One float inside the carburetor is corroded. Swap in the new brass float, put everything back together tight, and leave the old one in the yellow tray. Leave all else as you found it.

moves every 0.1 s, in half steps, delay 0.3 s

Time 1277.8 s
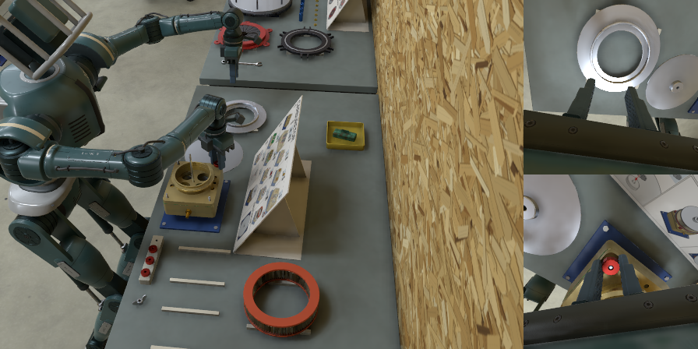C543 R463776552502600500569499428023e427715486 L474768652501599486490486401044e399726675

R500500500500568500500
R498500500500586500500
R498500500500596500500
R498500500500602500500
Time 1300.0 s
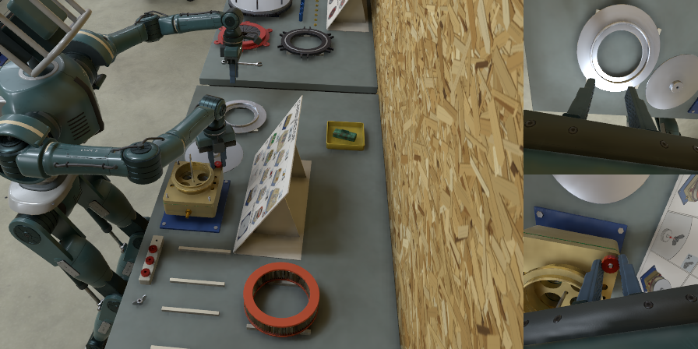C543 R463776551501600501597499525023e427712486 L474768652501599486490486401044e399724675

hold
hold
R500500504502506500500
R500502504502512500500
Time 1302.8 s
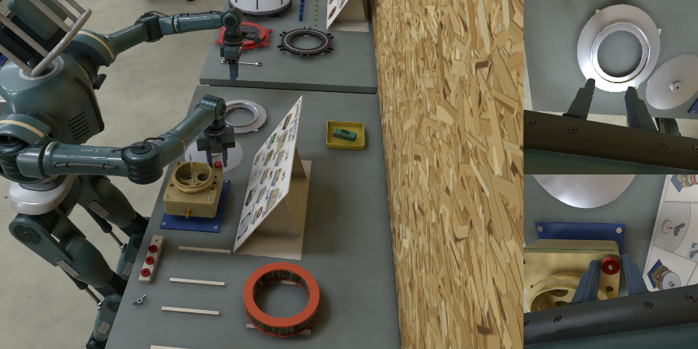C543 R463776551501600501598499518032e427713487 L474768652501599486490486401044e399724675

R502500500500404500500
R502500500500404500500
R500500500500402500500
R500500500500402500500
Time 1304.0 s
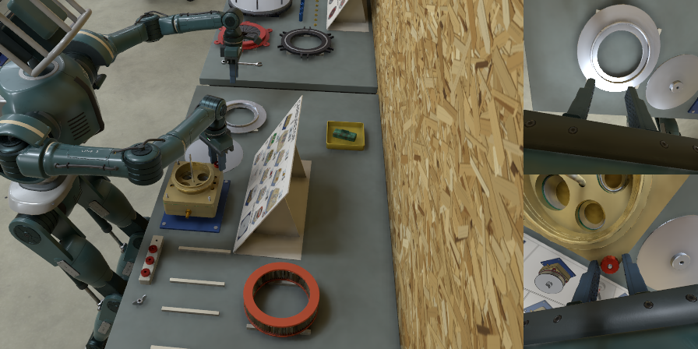C543 R464776553498600501435498576032e427714487 L474768652501599486490486401044e399724675

hold
R500500500500502500468
hold
hold
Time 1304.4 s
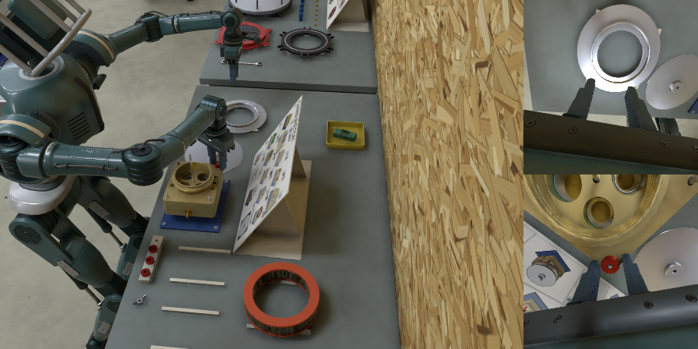C543 R464776553498600500428498569032e427714486 L474768652501599486490486401044e399724675

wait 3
R500500500500504500500
R500500500500512500500
R498500500500526500500
R498500500500538500500
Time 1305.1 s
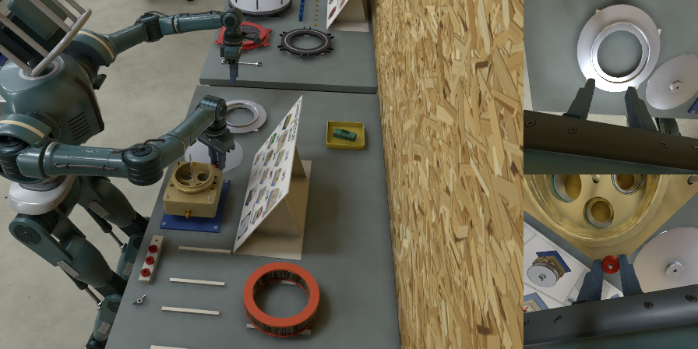C543 R464776553498600500428498570023e427714486 L474768652501599486490486401044e399724675

R498500500500546500500
R498500500500550500500
R498500500500550500500
R498500500500544500500
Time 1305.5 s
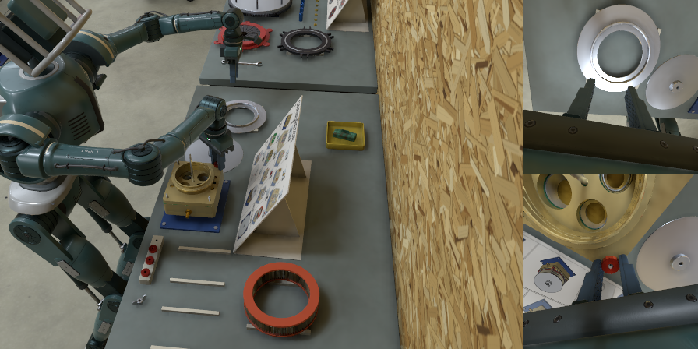C543 R464776553498600501444499583023e427714486 L474768652501599486490486401044e399724675

R498500500500530500500
R498500502500520502500
hold
hold
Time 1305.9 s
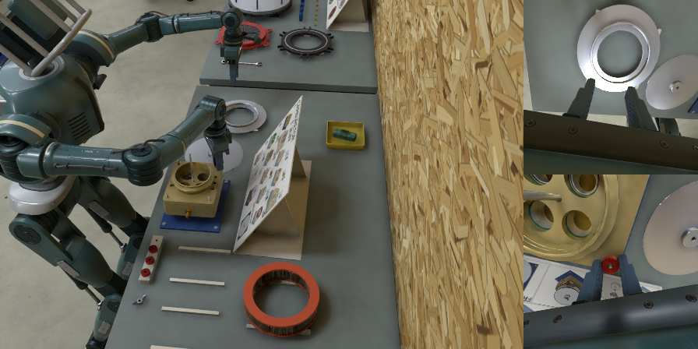C543 R464776552499600501471499596023e427714486 L474768652501599486490486401044e399724675

R500500502500508500500
R500498502500514500500
R498498502500526500500
R498500502500538500500
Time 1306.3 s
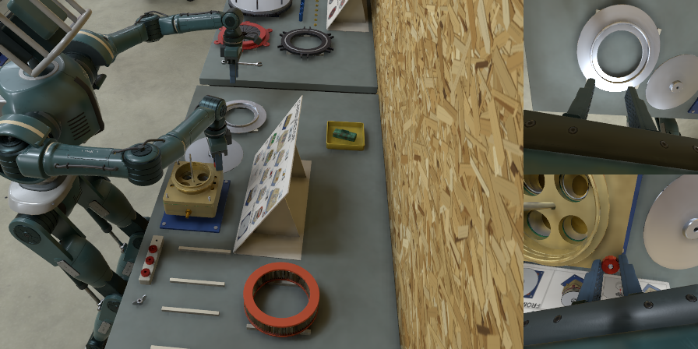C543 R464776552499600501479499598023e427714486 L474768652501599486490486401044e399724675

R498500502500546500500
R500500502500550500500
R500498502500546500500
R500498502502542500500
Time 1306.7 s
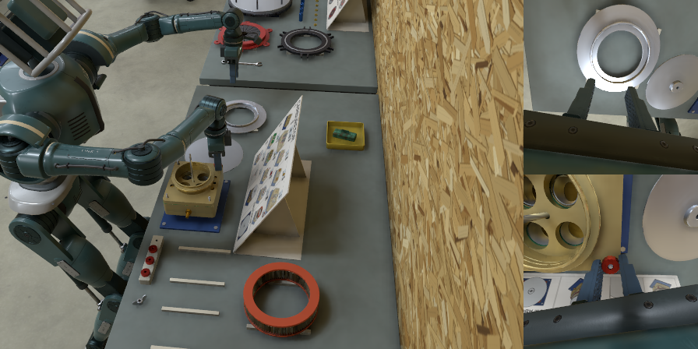C543 R464776552499600501497499600023e427713486 L474768652501599486490486401044e399724675

R498498502502532500500
R498498502500520500500
R498498502500510500500
hold
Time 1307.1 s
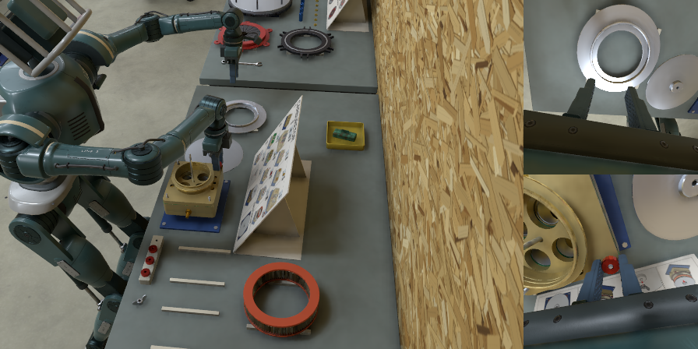C543 R464776552499600501530499595023e427713486 L474768652501599486490486401044e399724675

hold
R500500502500508500500
R500500502500514500500
R500500502500526500500
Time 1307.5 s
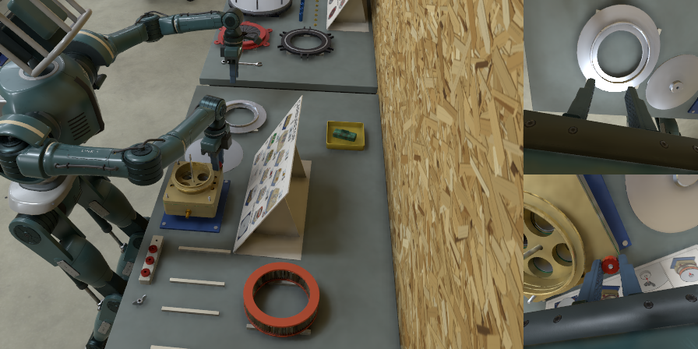C543 R464776552499600501538499593023e427713486 L474768652501599486490486401044e399724675

R500500502500538500500
R500500502500546500500
R500500502502550500500
R500500502502550500500
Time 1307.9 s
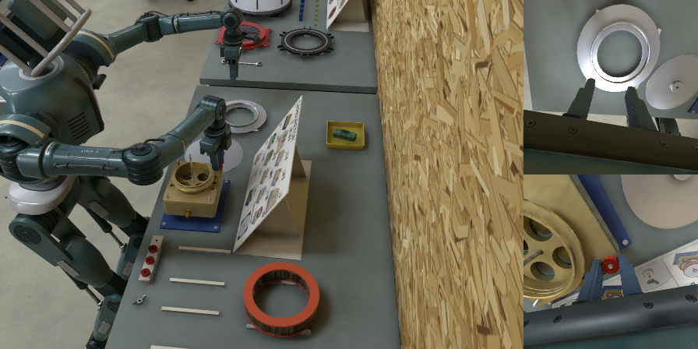C543 R464776552500600501547499588023e427713487 L474768652501599486490486401044e399724675

R500498502500544500500
R502498502500532500500
R502498502500520500500
hold
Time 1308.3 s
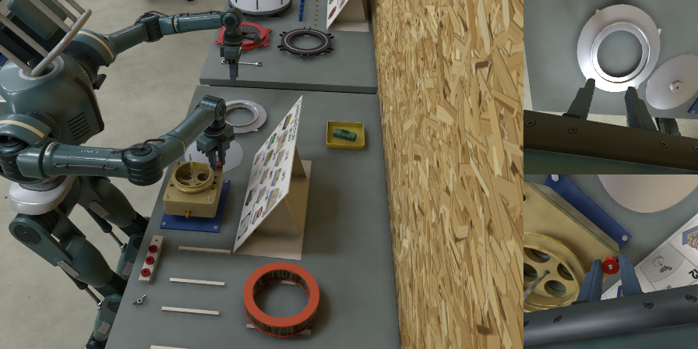C543 R464776551500600502574499567024e427713486 L474768652501599486490486401044e399724675

hold
R502500502500518498500
R502500502500532498500
R502500502500522500500
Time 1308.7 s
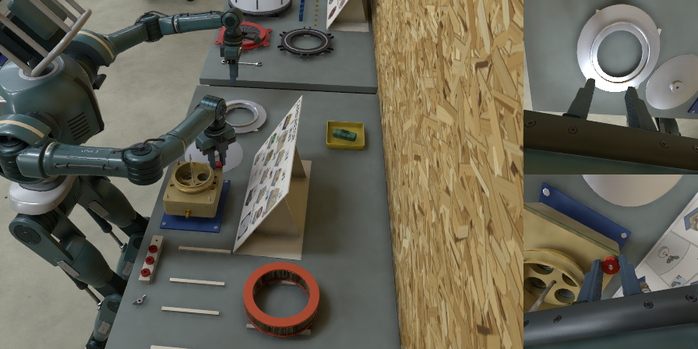C543 R464776551500600501584499555023e427713487 L474768652501599486490486401044e399724675

hold
hold
R502500502502500500515
R502500502502500498510
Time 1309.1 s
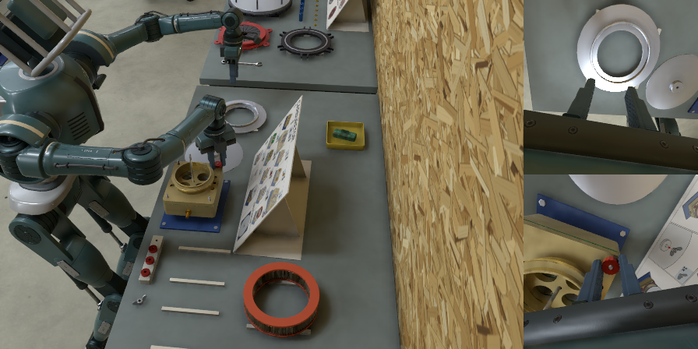C543 R463776551500600501591499542023e427713487 L474768652501599486490486401044e399724675

hold
R500500498500500500500
hold
hold
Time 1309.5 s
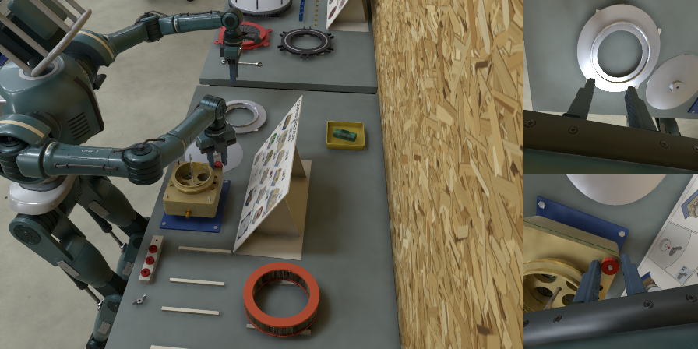C543 R464776552501600502591499541033e427713487 L474768652501599486490486401044e399724675

R500500500
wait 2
R500498500
R500494500
R500488500
R500482500
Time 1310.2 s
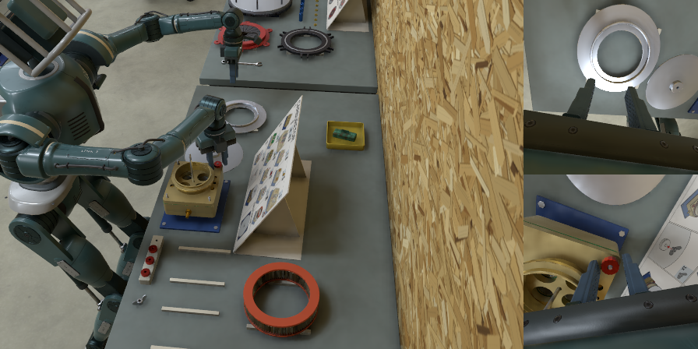C543 R464776551501600502591499541033e427713486 L474768652501599486490486401044e399724675

R500478500
R500476500
R499478494500496500500
R500478486500492500500
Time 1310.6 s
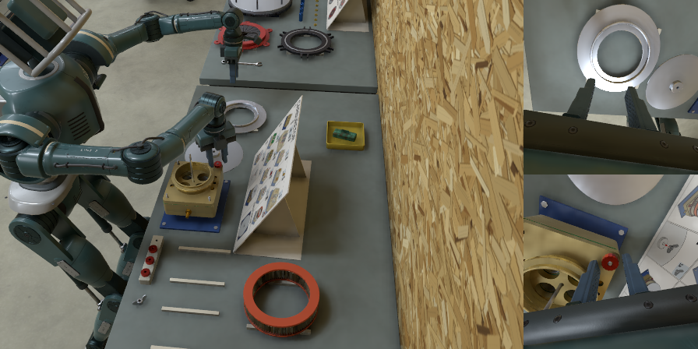C543 R464773551501600502591498541033e427712486 L474768652501599486490486401044e399724675

R501482476500484500500
R502486468500476500500
R503490457500470500500
R502490451498466500500
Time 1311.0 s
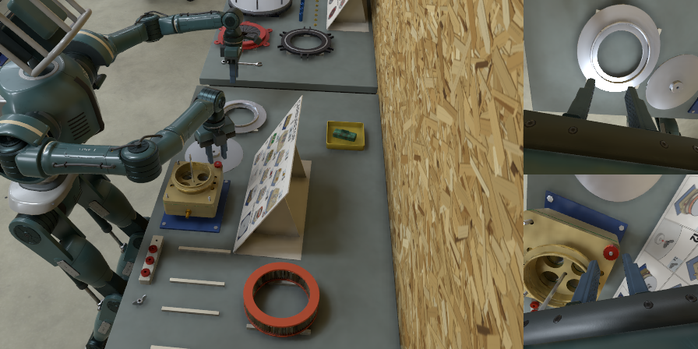C543 R464768549501600502589498545033e427709485 L474768652501599486490486401044e399724675

R502490449498464500500
R500490450500464500500
R500492450500464500500
R500492450500464500500
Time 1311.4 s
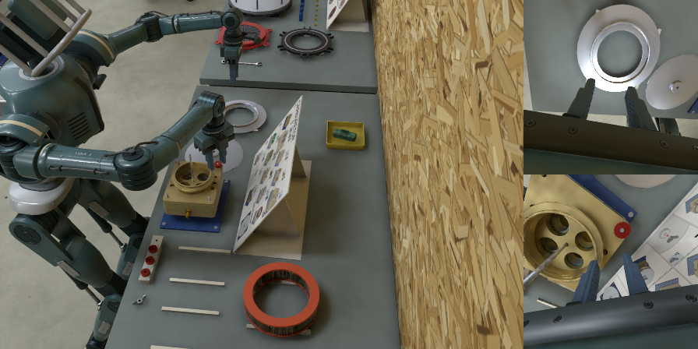C543 R464766540501600501576499566033e426708477 L474768652501599486490486401044e399724675

R498492452500466502500
R494494452500466502500
R488500453500464500500
R485504453500464500500
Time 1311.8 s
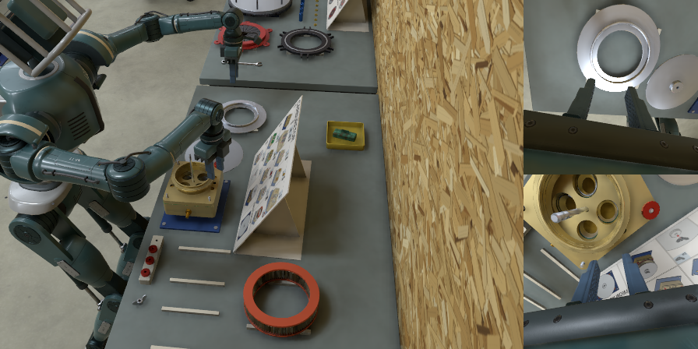C543 R465764529500600502555498584033e423707467 L474768652501599486490486401044e399724675

R479508456500466500500e479498460
R477510458498466500500
R475510459498466500500
R475510457500466500500
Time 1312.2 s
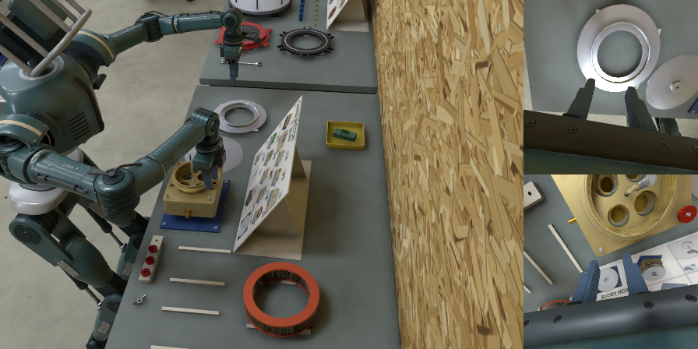C543 R462764518499600502530498595033e419708458 L474768652501599486490486401044e399724675

R475510457500466500500
R475510459500466500500
R475510459500466502500
R475510457500466502500
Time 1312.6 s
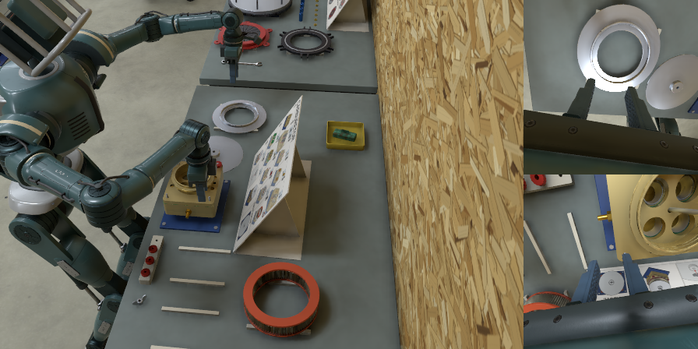C543 R456766508499600501500499600033e411708446 L474768652501599486490486401044e399724675

R473510457500464500500
R473510457500464500500
R475510459500466500500
R475512461498466500500
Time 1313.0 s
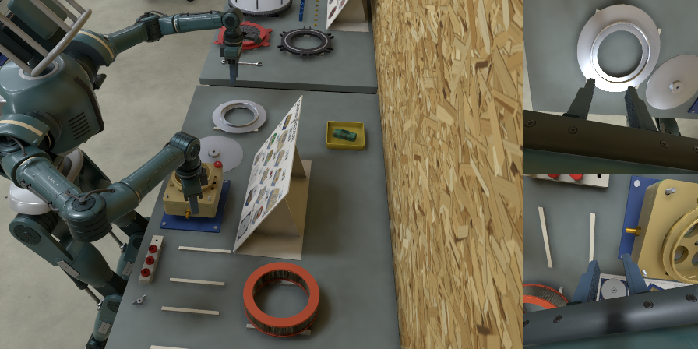C543 R451768500499600501477498597033e406710440 L474768652501599486490486401044e399724675

R472514463498466500500
R470516465500466502500
R468518467500466500500
R468520467500466500500
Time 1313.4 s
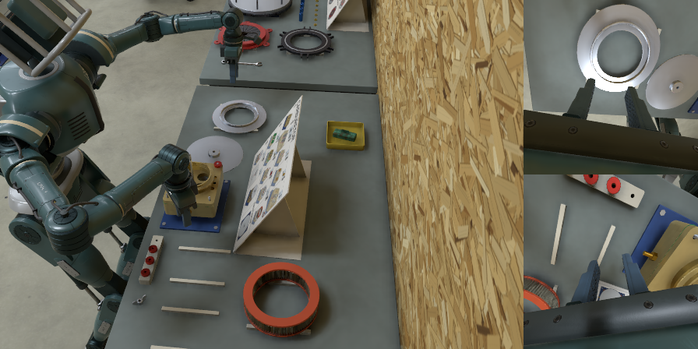C543 R445771491499600500451499587033e398711433 L474768652501599486490486401044e399724675

R468520467500466502500
R468520469500466500500
R466520470500466500500
R466518468500466500500
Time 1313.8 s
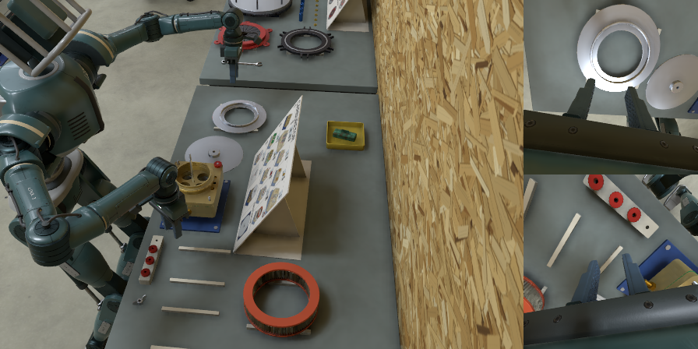C543 R438775484498600500430499572033e389713427 L474768652501599486490486401044e399724675

R468518467500466500500
R468520467500466500500
R466520468500466500500
R466520468500466500500
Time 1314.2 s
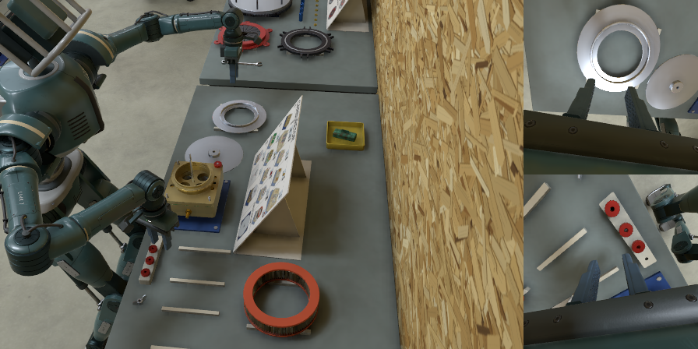C543 R430779477499600500414499551033e380714422 L474768652501599486490486401044e399724675

R471518473500470500500
R475520477498474500500
R482522482498482502500
R491522489500490502500
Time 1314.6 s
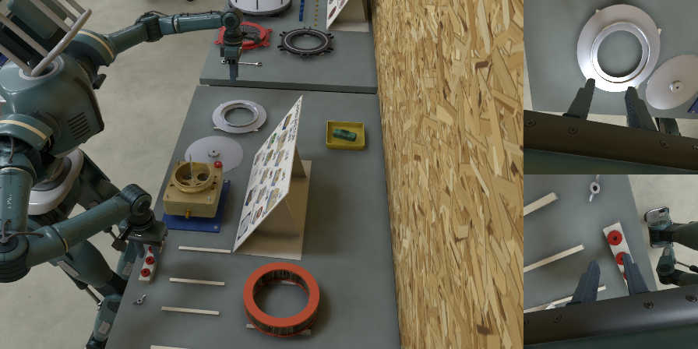C543 R422783470499600500404499527033e369715418 L474768652501599486490486401044e399724675

R497520494
R498516498500498500500
R500512502
R500508502
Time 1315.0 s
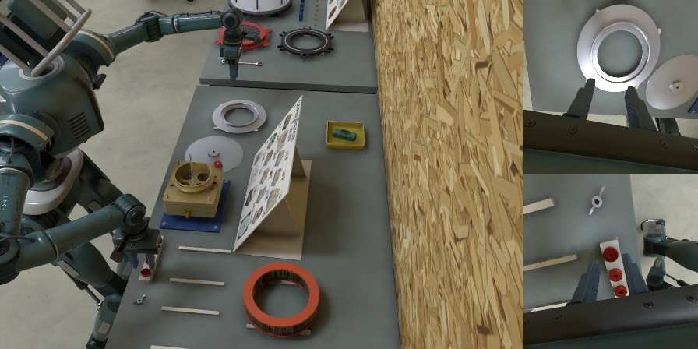C543 R419788467498600499401498515033e364716417 L474768652501599486490486401044e399724675

hold
hold
hold
R500502500
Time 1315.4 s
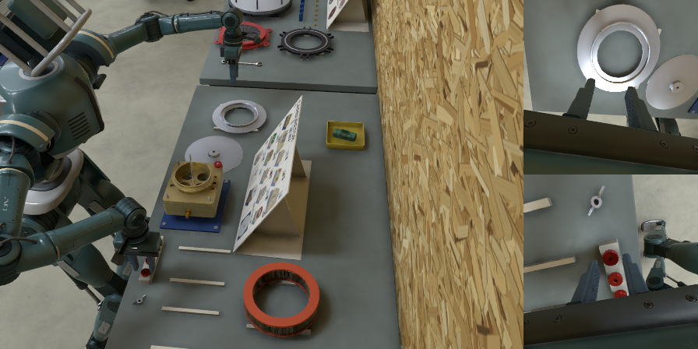C543 R419791467498600499401498514033e364716417 L474768652501599486490486401044e399724675

R500506498
R500510498
R500514498
R502514498
R502514498
R500512500
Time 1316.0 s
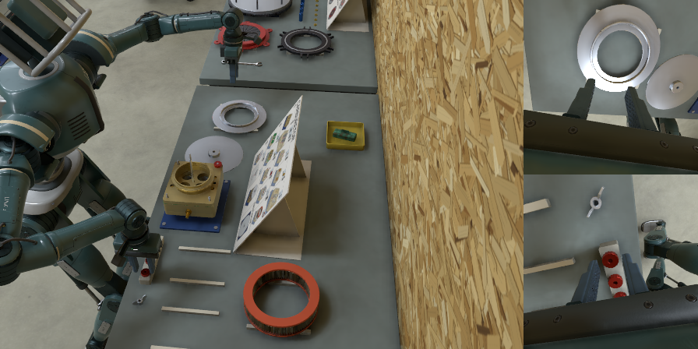C543 R419792467498600499401498514033e365717417 L474768652501599486490486401044e399724675

R500510500
R500506500
hold
hold
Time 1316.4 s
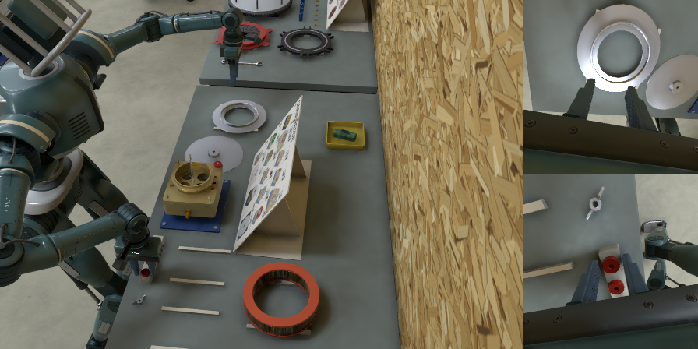C543 R419795466498600499401498514033e365718418 L474768652501599486490486401044e399724675

R500500500500500500467
hold
hold
hold
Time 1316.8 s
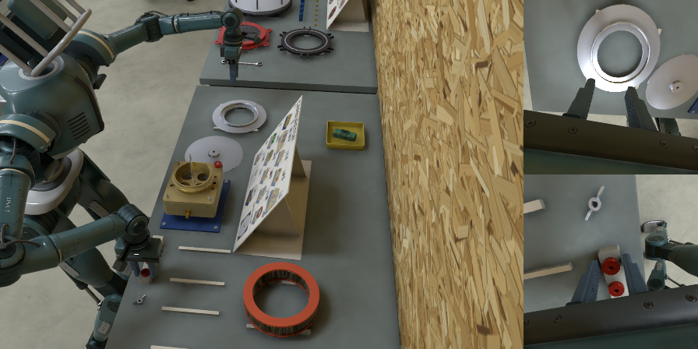C543 R419796466498600499401498514033e365718418 L474768652501599486490486401044e399724675

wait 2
R502498500
R502494500
R500486500
R498480502
